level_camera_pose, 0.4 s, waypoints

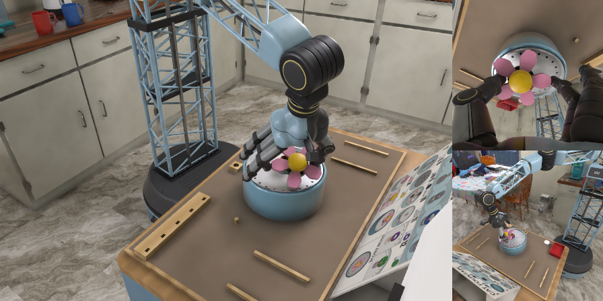R 128 519 681, -3 96 28, -100 -1 -7, 87, tips 0 -56 176, 30 105 171, 0 54 178, -30 105 171. Camera 666, -2 58 82, 100 4 0
R532630420497596528400499493087t500500500i500500500m500500500r500500500

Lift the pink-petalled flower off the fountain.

R532627420497598518400499493072t500504500i500501500m500493500
